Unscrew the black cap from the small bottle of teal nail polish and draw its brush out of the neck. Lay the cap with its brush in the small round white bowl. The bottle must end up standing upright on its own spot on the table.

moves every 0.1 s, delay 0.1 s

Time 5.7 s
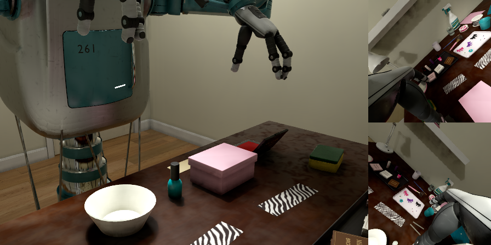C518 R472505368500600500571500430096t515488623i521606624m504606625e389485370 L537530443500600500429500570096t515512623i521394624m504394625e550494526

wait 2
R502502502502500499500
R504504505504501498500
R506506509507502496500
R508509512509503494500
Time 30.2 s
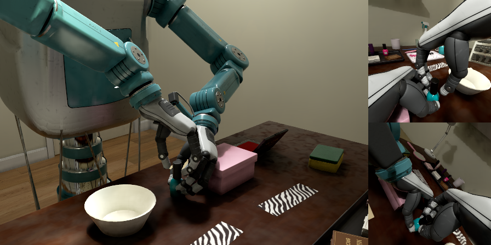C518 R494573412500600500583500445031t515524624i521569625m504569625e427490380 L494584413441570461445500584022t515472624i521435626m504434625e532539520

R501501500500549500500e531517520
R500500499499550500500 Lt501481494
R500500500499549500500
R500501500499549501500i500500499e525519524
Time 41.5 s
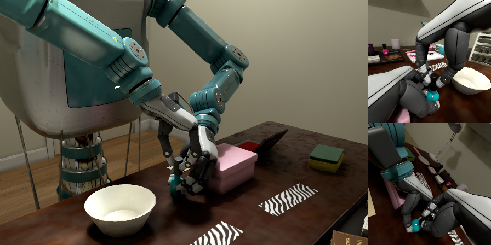C518 R494570412500600499594500466010t514535624i522559624m504560625e423485378 L494584413441570461445500584021t515472624i521435625m504435625e532539520

R500483500e497485500
R501480500e498482501
R501479501e496483500
R499485501i499494499m501493498e495489499
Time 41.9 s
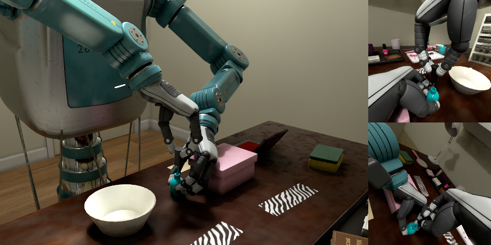C518 R494562412500600499594500466009t515536624i521558624m503561625e422479378 L494584413441570461445501584021t515472624i521435625m504434625e532539520

R500492499e498494500
R500497500e498496499
Rt501510497i499495498m501495498e500498500
Rt501507498i500497498m500496498
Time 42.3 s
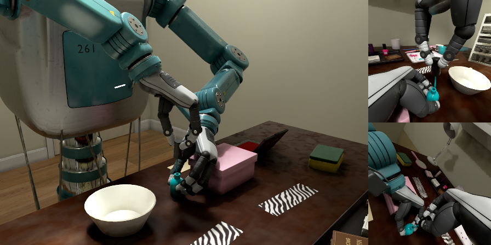C518 R494560412500600499594500466009t515535624i521558625m504561626e422477378 L494584413441570461445500584021t515472624i521435625m504435625e532539520

Rt501506498i500498499m500497498
Rt501505498i500498499
Rt500507498i499497499m501495498
R496500496501500500500t501510497i499495498m501494498 Lt500490498i500508498m500503499
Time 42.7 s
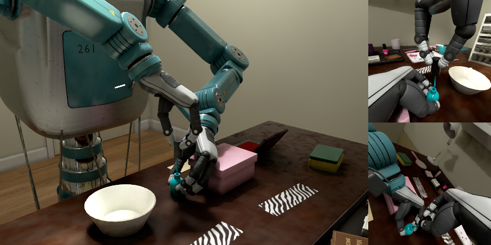C518 R494560412500600499594500466010t515535624i521559625m504561625e422477378 L494584413441570461445500584021t515472624i521435625m504435625e532539520

R488500489501500499500t501512496i499494498m501493497 L500501501t500501500i500501500m500501500
R481499483504502496500t501513496i500493498 L500500501i500499500m500499500
R478499480508505492500i500494498 Lt500501500i500498500m500498500
R477500480512506489500e447515486 L501498501t500501500i500498500m500497500
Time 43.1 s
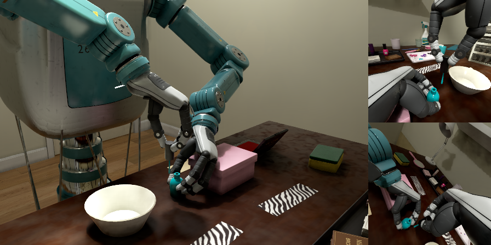C518 R488559406505600506593497463009t515535624i521558625m504561625e409480373 L494584413441570461445500584026t515474624i522433626m504433625e532539521

R478500481513507488500t500512496 L502495501t500502500i500498500m500497500
R478500481513507488500 L506490503t500508500i499491500m500492500
R478501481513507487500t500511497i499495499m500494498 L510486507t500509500i499490499m500491500
R478504481513507487500t500510497i499496499 L514479510
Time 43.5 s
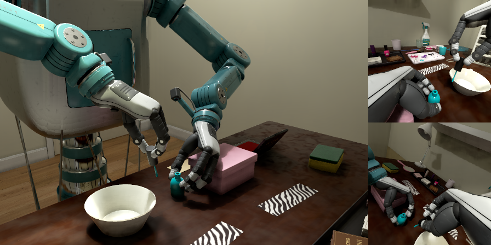C518 R480559399524594523587489453009t515535624i521558625m504561625e386488370 L497580414441571461445500583040t515481624i521425626m504425625e534536522

R479507482513508487500 L516472511i500497500
R480509482513508488500t500508497m500495498 L518466511
R480512482513507488500t500507498i500497499m500496498 L518463511t500501500
R481513484512506488500t500506498i500498499 L514466509e515474509
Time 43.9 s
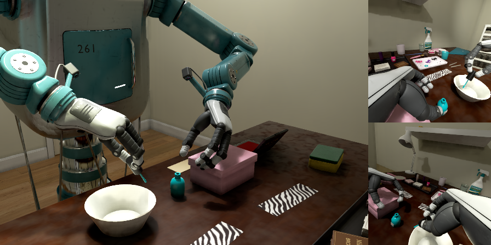C518 R472562392543582536579484441010t515535624i521558625m504561625e367498374 L504567419441571461445500583046t515484624i521422626m504422625e541527528

R484513487511506489500m501495498 L509476506
R487512489509505491500 L506484504
R490511491508505492500t500508498i499496499 L504490502
R491511493507504493500t500509497m500494498 L502495501
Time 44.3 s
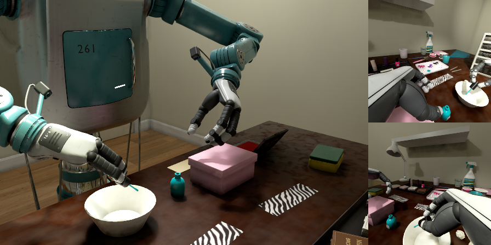C518 R467567387557570543572483433010t515535624i521559625m504561625e357507380 L507559421441571461445500583046t515484624i521422626m504422625e544521530

R493511495507503494500t500510497
R494511496507503494500
R495516496505504495500t500508497
R497523497i500497499 L500500500
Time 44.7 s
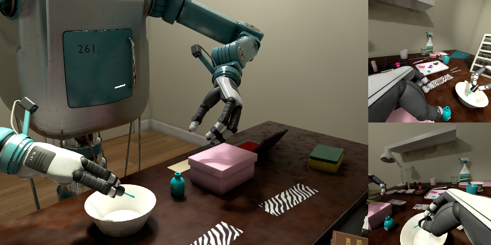C518 R464572385564561547568483428010t515535624i521559625m504561625e351519387 L507558421441570461445500584046t515484624i521422626m504422625e544521530

R500523500t500507498m501495498
R502516501
R501508501t500509497i500496498
hold
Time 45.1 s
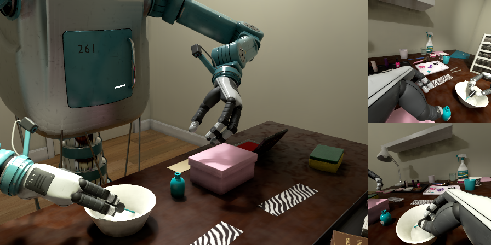C518 R464579385565560546567483428010t515535624i521558625m504561625e352526391 L507558421441570461445500584046t515484624i521422626m504422625e544521530

Ri500497499
Rt500511497i499495499m500494497
Rt501512496i499494498m500493497
hold
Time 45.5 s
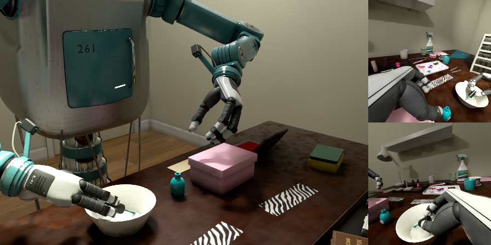C518 R464579385565560546567483428009t515535624i521558625m504560625e352526391 L507558421441570461445500584046t515484624i521422626m504422625e544521530

Rt500511496i500495498
hold
hold
hold
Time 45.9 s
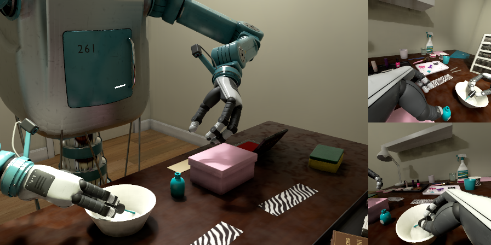C518 R464579385565560546567483428009t515535623i521558624m504560625e352526391 L507558421441570461445500584046t515484624i521422626m504422625e544521530

Rt500505498i500498499m501497498
Rt500500501i499500500m500499500
Rt500499500i500501500m500501500
Rt500499500i500502500m500502500
Rt500499499i500502500m500502500
